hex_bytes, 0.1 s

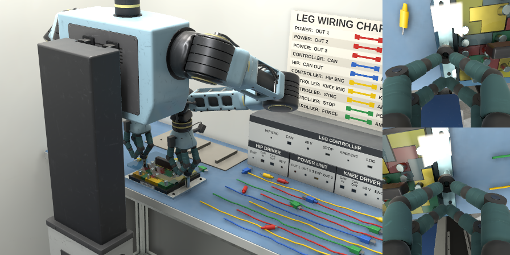R -18 714 1470, 2 100 2, 69 0 -73, 8, tips 17 -12 130, 19 13 130, -19 5 128, -19 -5 128. L -163 715 1588, 1 100 2, 69 1 -73, 8, tips 20 11 129, 19 -13 130, -19 -5 128, -19 5 128. Base. Camera 787, 0 37 93, 100 -1 0

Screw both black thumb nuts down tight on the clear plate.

7FD7F08007F67FD8EFFFF8008008008008008008008008008008008008007EB7FF80280C8E9FFF800800800800800800800800800800800800800800800
